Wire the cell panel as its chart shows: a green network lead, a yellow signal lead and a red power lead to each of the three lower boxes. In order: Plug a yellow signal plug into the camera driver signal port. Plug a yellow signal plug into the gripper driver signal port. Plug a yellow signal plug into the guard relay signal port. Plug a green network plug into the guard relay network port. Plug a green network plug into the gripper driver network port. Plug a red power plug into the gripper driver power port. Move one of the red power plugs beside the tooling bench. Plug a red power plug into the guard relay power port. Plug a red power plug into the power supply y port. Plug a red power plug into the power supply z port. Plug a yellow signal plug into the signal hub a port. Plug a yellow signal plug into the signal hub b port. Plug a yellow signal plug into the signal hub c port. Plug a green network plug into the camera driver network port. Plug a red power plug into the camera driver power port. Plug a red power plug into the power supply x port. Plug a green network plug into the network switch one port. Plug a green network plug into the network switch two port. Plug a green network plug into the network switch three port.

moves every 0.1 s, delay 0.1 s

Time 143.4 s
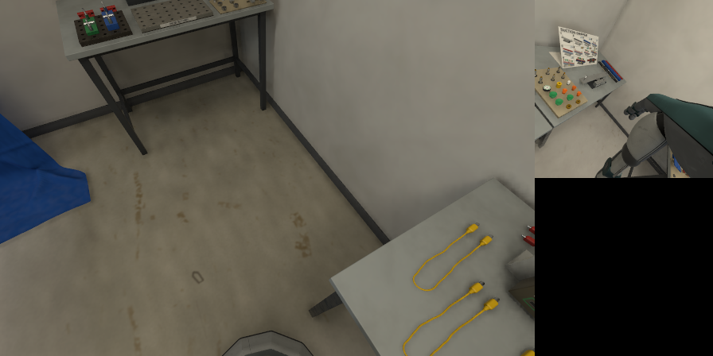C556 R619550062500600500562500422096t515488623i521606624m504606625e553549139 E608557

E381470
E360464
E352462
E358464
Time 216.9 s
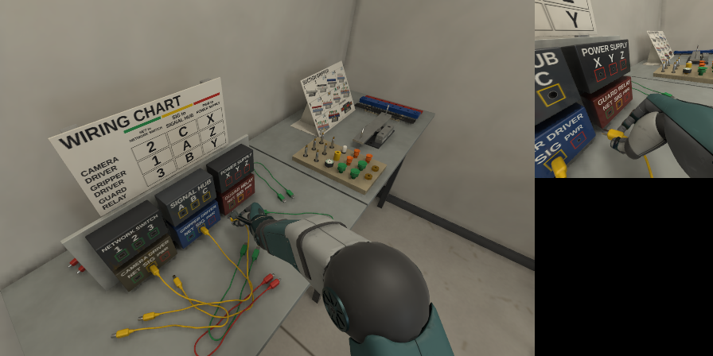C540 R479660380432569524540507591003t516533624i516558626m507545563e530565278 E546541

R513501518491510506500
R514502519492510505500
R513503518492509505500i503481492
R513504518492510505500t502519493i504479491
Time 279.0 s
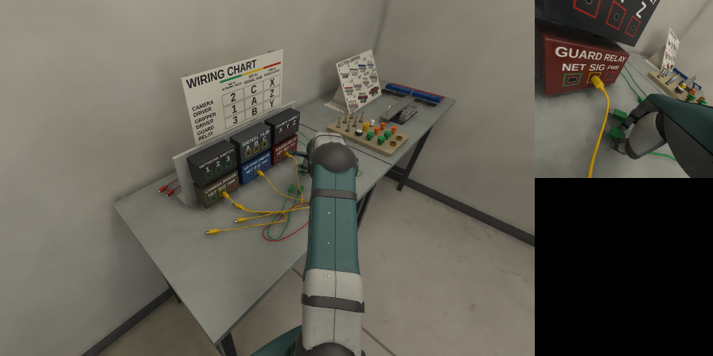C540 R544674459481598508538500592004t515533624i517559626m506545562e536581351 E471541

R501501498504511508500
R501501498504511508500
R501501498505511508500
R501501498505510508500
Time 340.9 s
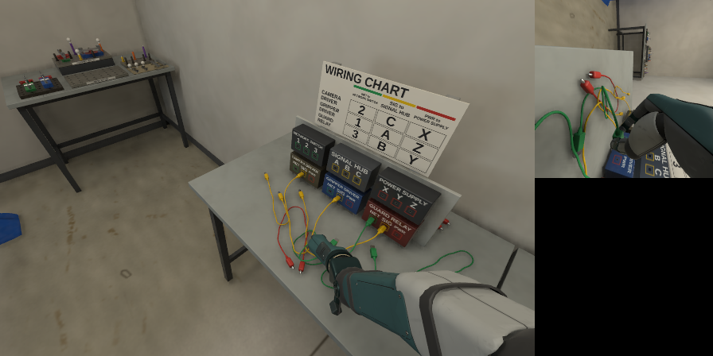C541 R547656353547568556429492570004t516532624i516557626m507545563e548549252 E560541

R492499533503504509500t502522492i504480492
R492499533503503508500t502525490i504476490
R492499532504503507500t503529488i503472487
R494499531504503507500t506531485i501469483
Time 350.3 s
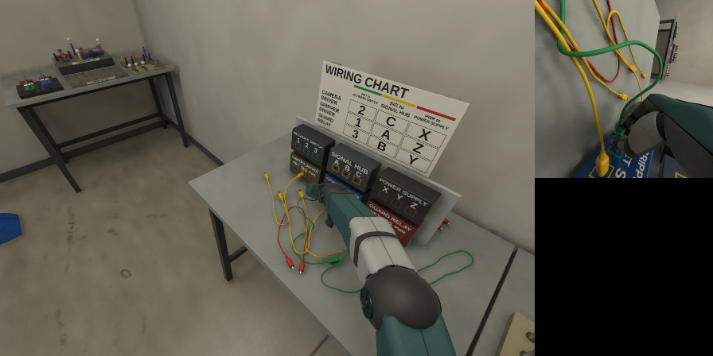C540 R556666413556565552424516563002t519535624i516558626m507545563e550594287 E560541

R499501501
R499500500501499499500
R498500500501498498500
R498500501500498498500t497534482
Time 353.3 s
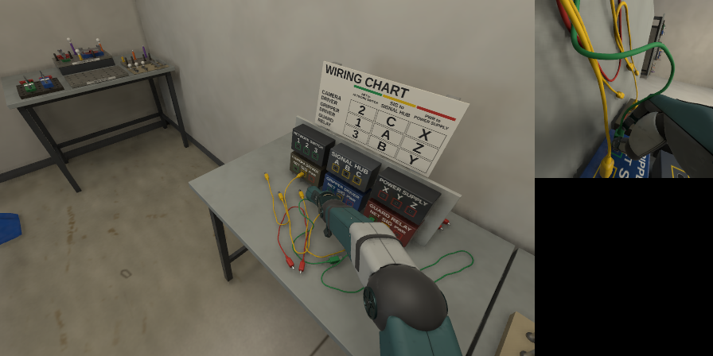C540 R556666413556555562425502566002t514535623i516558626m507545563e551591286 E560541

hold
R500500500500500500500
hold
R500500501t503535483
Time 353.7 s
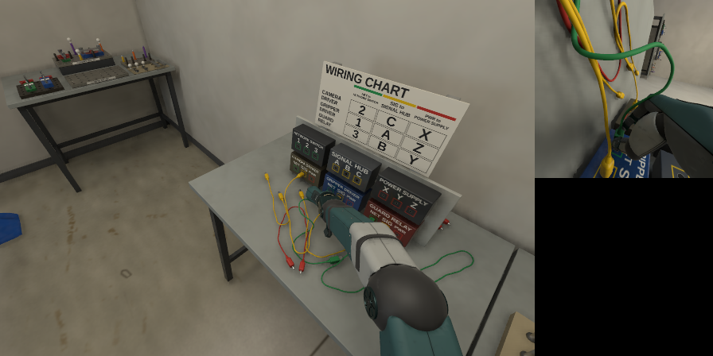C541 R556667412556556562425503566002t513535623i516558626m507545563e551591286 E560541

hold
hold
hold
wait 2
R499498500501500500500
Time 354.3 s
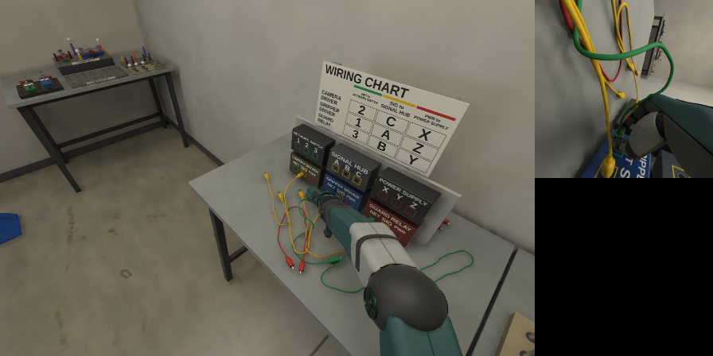C541 R556667412556555562425503566002t513535623i516558626m507545563e551591286 E560541

R498498499501500501500
R497498499501500501500
R497499499
R497500498501500500500t507536482
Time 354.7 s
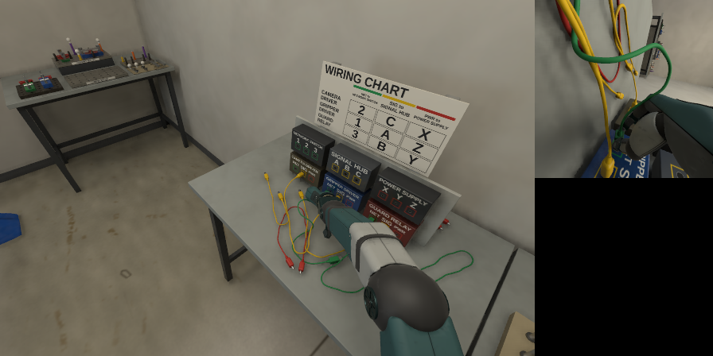C541 R555666412555555562425501566002t510534623i517557626m507545563e550590285 E560541

Rt509532486i506466481
Rt513524491i504474487m500501499
Rt516517495i502482492
R500500500500500500500t517517496i502483493
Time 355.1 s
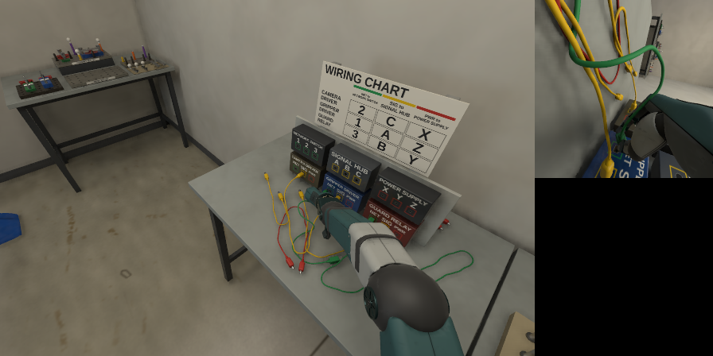C541 R555666412555555563425500566001t504535622i518555625m507546562e550589285 E560541

hold
hold
hold
Rt504521493i502482492m500499501
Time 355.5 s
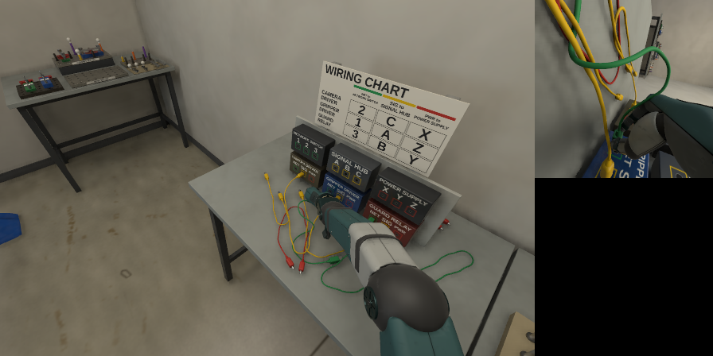C541 R554666412555555563425500566005t516531625i518556626m507546562e550589285 E560541

hold
hold
hold
R500499499499500499500
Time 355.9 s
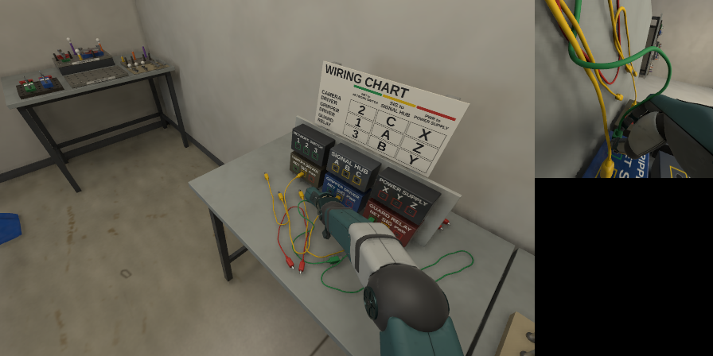C541 R554667412555555563425500566004t517532625i519557626m507545563e550589285 E560541

R501498498497499498500
R502497498495499498500
R503497497494499498500
R503498497494499497500
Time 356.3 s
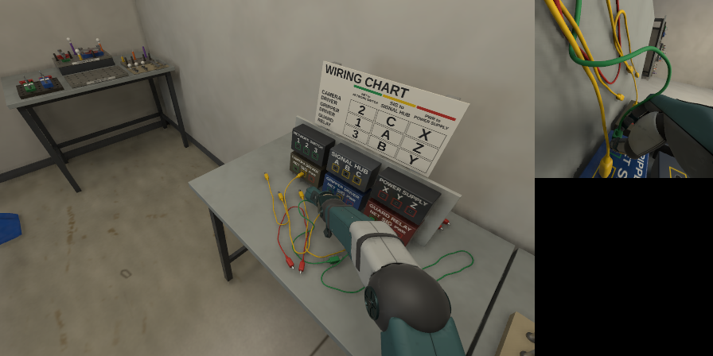C541 R555666411556557561424505565004t517532625i519557626m507545563e550589285 E560541

R503498498495499498500
R502498500496499499500
R502499501498500499500
hold
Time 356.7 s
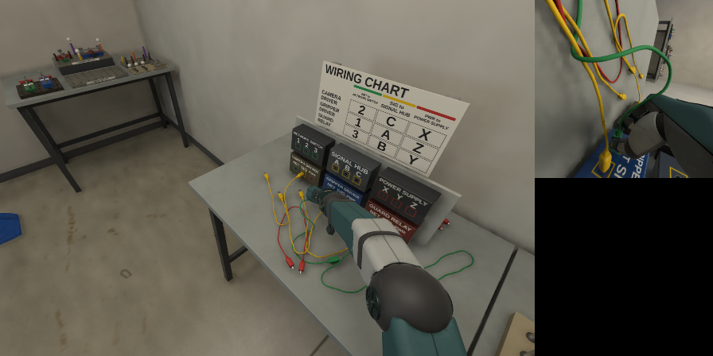C541 R556665410557559557423512563004t517532625i519557626m507545563e550588285 E560541

R502500500
Rt504520493
R502500501
hold
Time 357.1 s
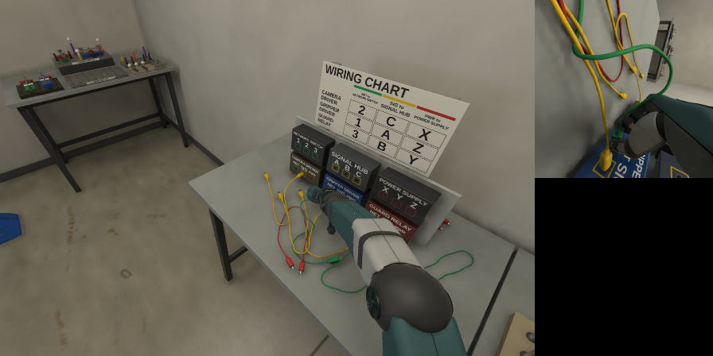C541 R556665410557559557424512563004t517532625i519557626m507545563e551589285 E560541

R501500502
hold
R500500502t504522492i501479491
R500501502t504526490i502476489
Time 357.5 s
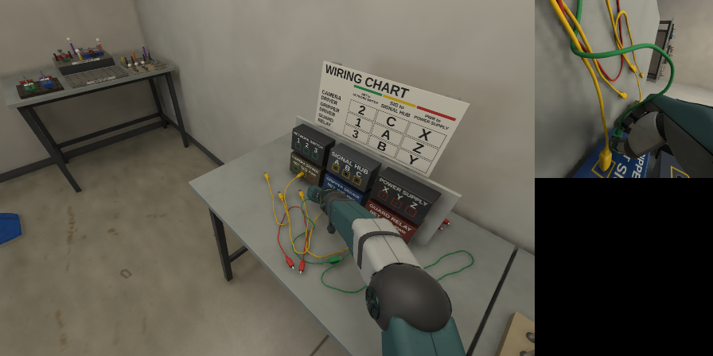C541 R557665411557559557424512563004t518532625i519557626m507545563e551589285 E560541

R500500502t504529488i505473487
Rt502533485i506470485
R500500501t502535483i508467482
Rt502538480i508464478
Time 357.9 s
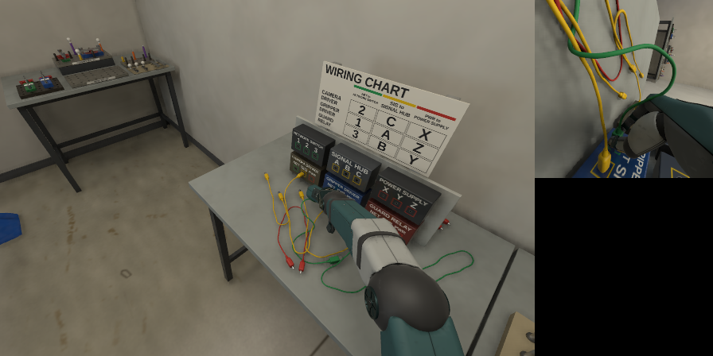C541 R556665412557559557424512563003t521533624i516557626m507545563e551590286 E560541

hold
Rt501537481i508463478
Rt500537481
hold
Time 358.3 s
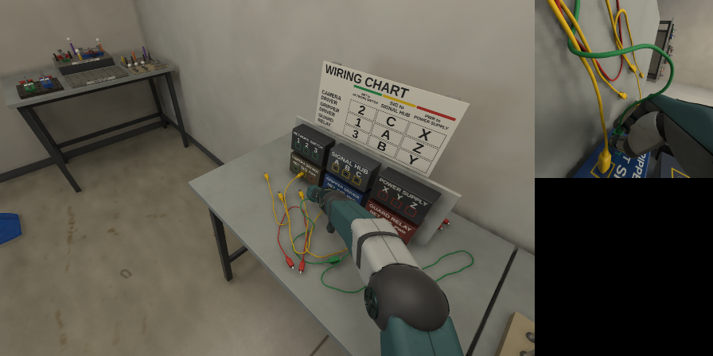C541 R556666412557559557423512563002t521534624i516557626m507545563e551590286 E560541

R501500501499500499500
R501500501498499498500
R501500502497498497500
R500500502496498497500
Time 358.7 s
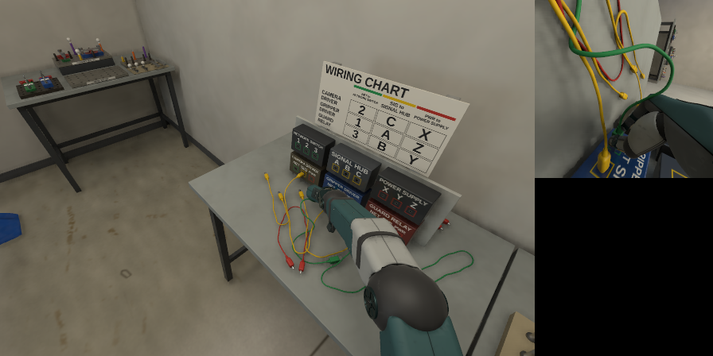C540 R556665412557559557423515562002t521534624i516557626m507545563e551591286 E560541

R500500502496497497500t499537481
R500500502496497497500
R500500502497498497500
R500500502498498498500t497536481i508463477
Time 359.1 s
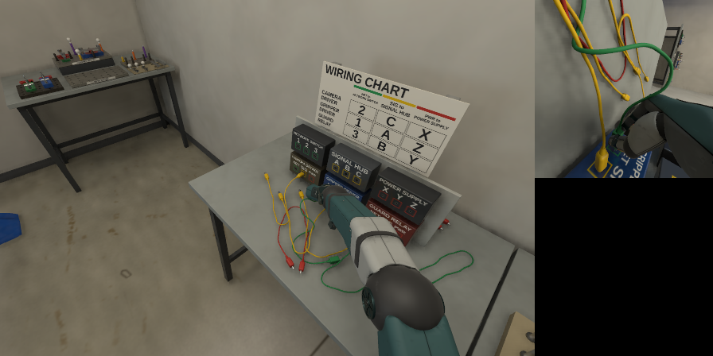C540 R556665412558560556422522558002t521534624i516557626m507545563e550592286 E560541

R500500503498499499500
R500500503499499499500
hold
R500501503
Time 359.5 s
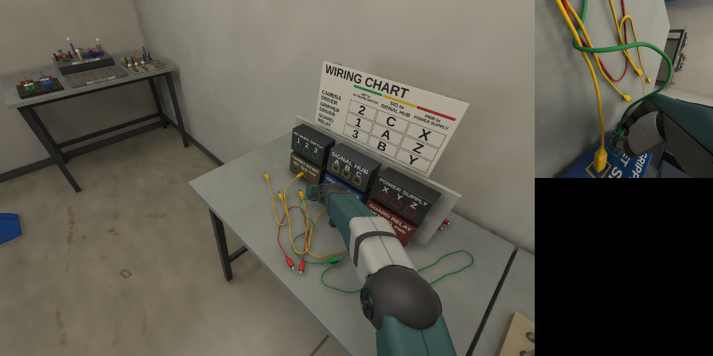C540 R556665413558560555421524557002t521534624i516557626m507545563e550594287 E560541

R500501504
Rt495536482i508461477
R502500503
R502500503
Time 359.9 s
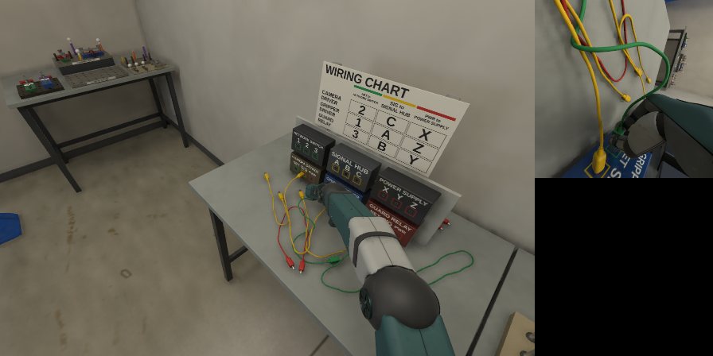C540 R556665413558560555421524557002t521535623i516558626m507545563e550594287 E560541

hold
R500501501
Rt494534482i508460475
hold
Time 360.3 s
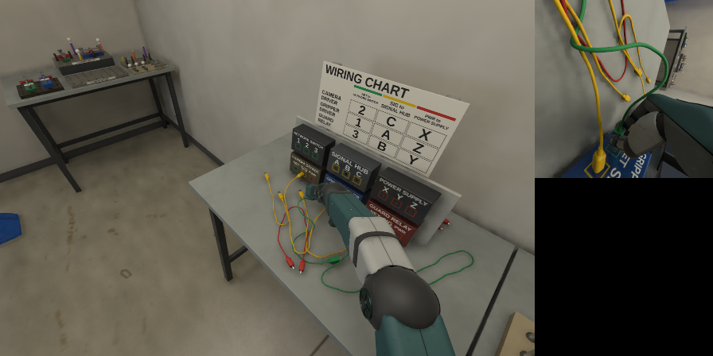C540 R556665413558560555421524557002t520535623i516558626m507545563e550594287 E560541

hold
hold
hold
R500500502
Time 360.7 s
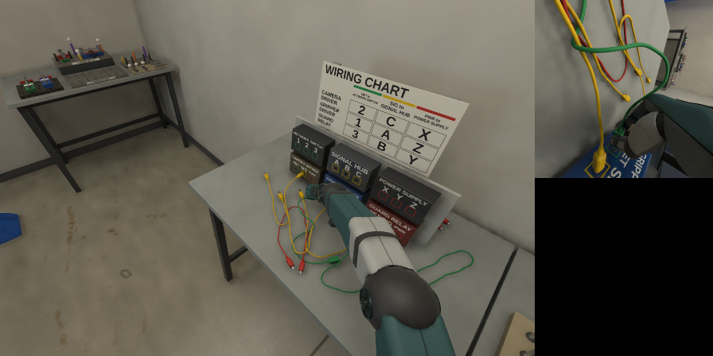C540 R556665413558560555421524557002t519535623i516558626m507545563e550594287 E560541

R499500501
R498500500501500500500t495534483i508459475
R498501500503499500500
R497500500504498499500
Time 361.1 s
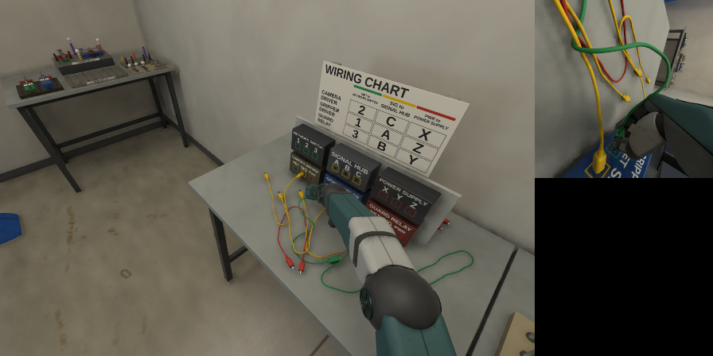C541 R555665412558560556421524557002t510535623i517558626m507545563e550593287 E560541

R498499500504498498500t509534484i507462476
R498501500502498498500t520533486i506470481
Rt521513497i501497499m500500499
R501500500t508495505i496515513m500500499
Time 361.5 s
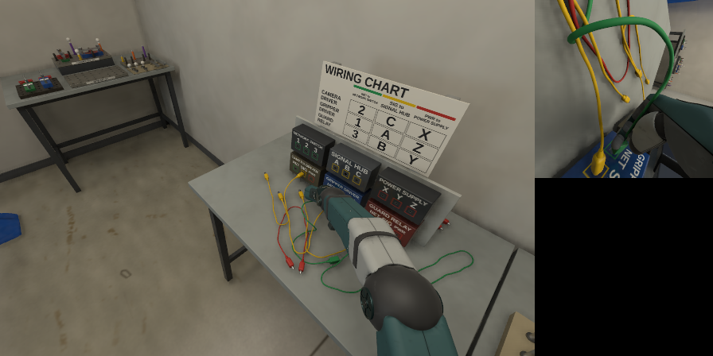C541 R555665412558556559420523556000t511560613i523522606m507546562e550592286 E560541

R502500501t505490507i496518514m500499499
R502500502i497513508m500499500
R502500502t503494503i498508504
R501501501
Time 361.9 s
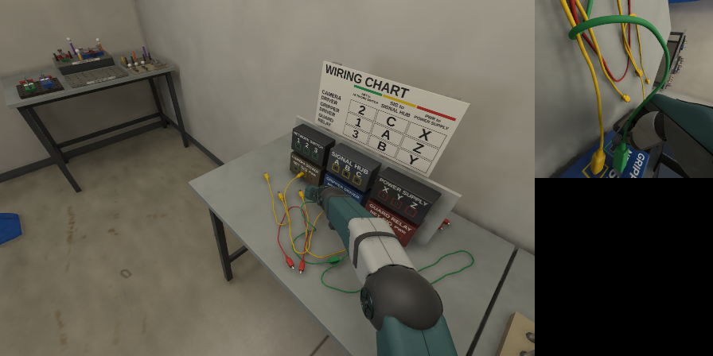C541 R555665413558556559421523556000t513555617i521531615m507546562e550592286 E560541

R501500501500500499500t503481507i496520510m500498508
R500500500500500500500t503483507i496518510m500498512
Rt504488506
Ri498511506
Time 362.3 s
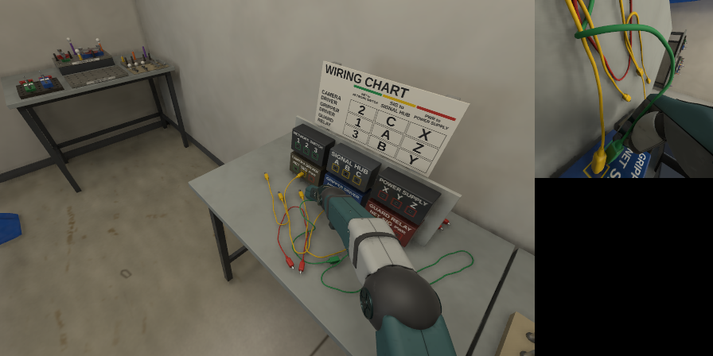C541 R555666413558556559421524556000t510549620i519537619m507543572e550593287 E560541

Rt506491505
Rt507494504
Rt507497503i499508503
Rt507498503
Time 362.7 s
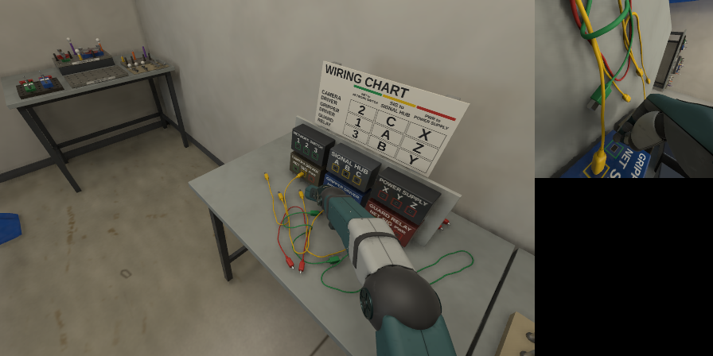C541 R555666413558556559421523556000t508549622i519540622m507544574e550593287 E560541

Rt507493503i498510504
hold
hold
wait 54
R497495496
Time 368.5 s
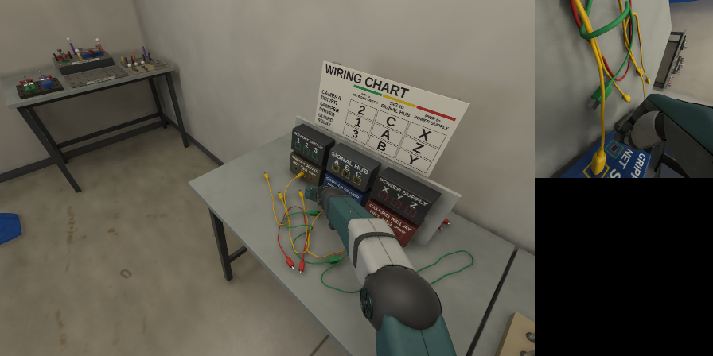C541 R555666413558556559421523556000t508547622i518542622m507544574e550593287 E560541

R493489492500499500500
R487483487t507493502i498511503
R485480483500499501500t507492502i498512503
R491477476500501503500t507482502i497522503
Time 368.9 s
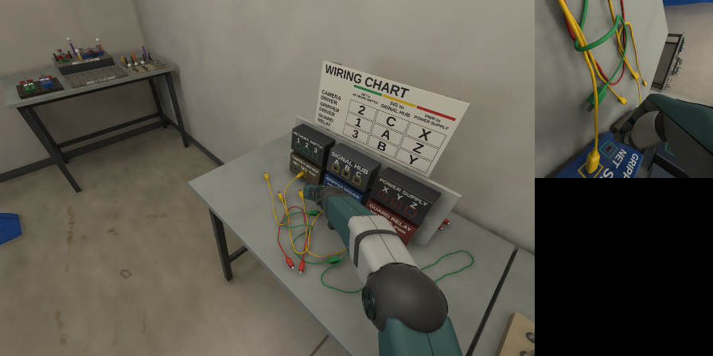C541 R552662410557556560420523555000t508547622i518542622m507544574e549587284 E560541

R500477469499503505500t507492502i498513503
R512480465499505505500t506483502i497522502
R521485465500507505500t503489501i499513500
R526490465500508505500
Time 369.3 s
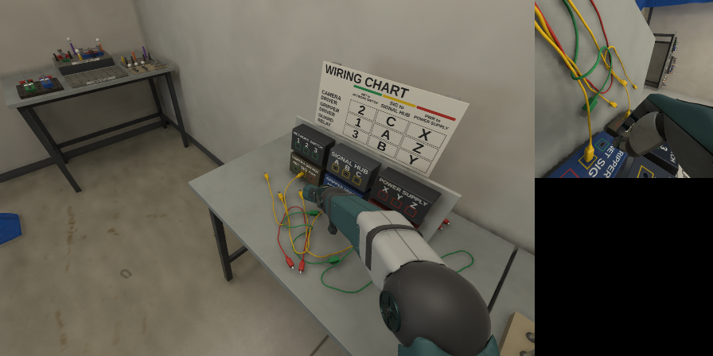C541 R552653399556559558421519558001t514535624i516558626m507544574e549572276 E560541

R528492465500508505500
R529494464499508504500t500498500
R530496464499508504500
R530497464500509504500
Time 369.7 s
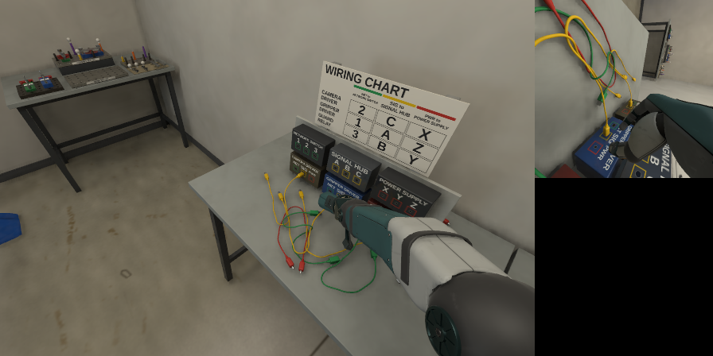C541 R562649384558562552426513566015t515526624i515568625m507544574e553560266 E560541

R529498463500509505500
R529500463499509505500
R528502464498509504500
R529504464498509504500
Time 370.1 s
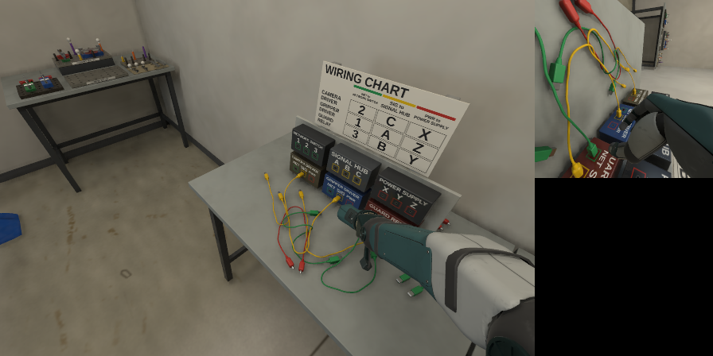C541 R574649368560566545434508575016t515525624i515568625m507544574e556553257 E560541

R529504464498509504500
R529506464498510504500
R530508464498510504500
R530509464499510504500
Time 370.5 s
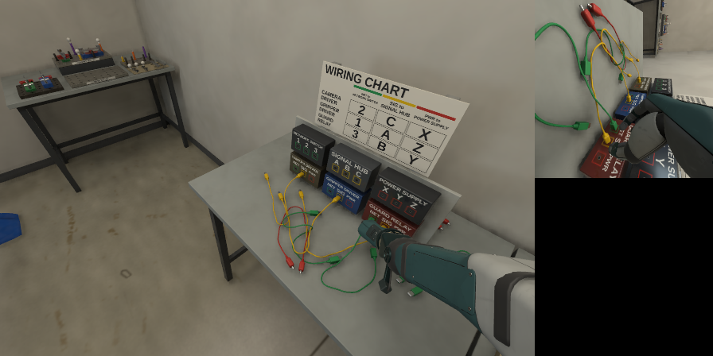C541 R585651353561571536444506583016t515525624i515568625m507544574e559548250 E560541

R529510465501510503500
R525517469504509502500
R521524475506507500500
R518528488505504498500
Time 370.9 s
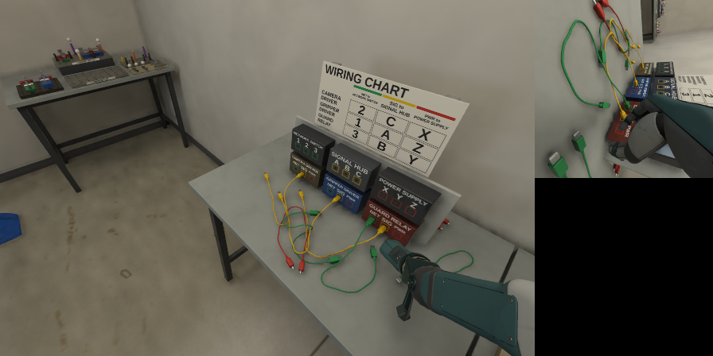C540 R596656339562573529456502590016t515525624i515568625m507544574e563546246 E560541

R516527499502502497500
R513524504
R508517504500500498500
R504509503
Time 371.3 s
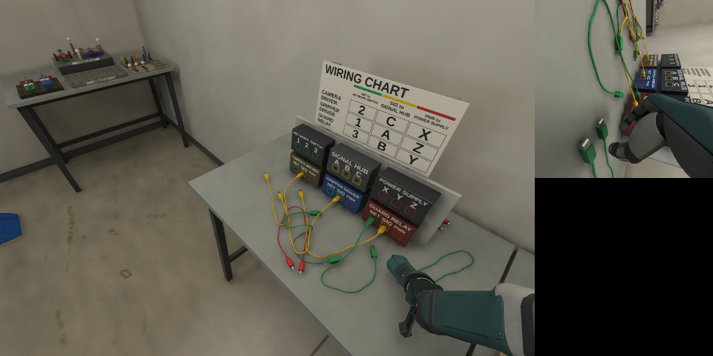C541 R602667336565570529459499591016t515525624i515568625m507544574e567551253 E560541

hold
hold
hold
R500501500
R500504500
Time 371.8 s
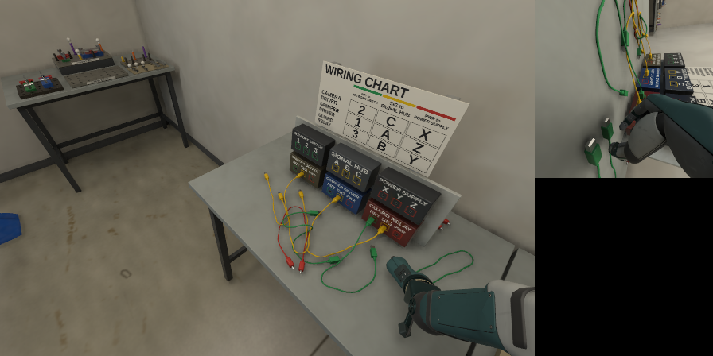C541 R603669337565570530459500591016t515525624i515568625m507544574e569553255 E560541

R500506501
R499506501
R499505502
R500505502
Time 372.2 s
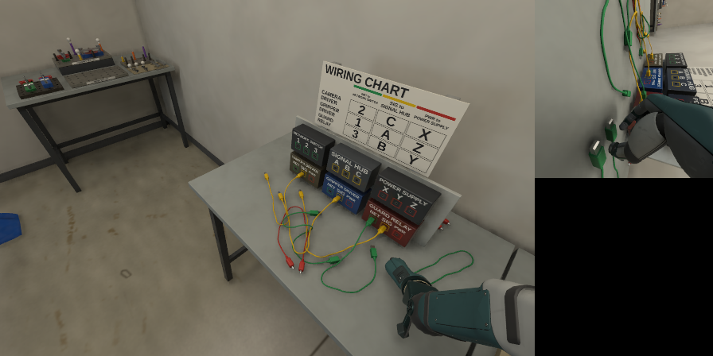C541 R603671338565570530459500591016t515525624i515568625m507544574e569554257 E560541

R500505502
R500504502
R500503501
R500503500
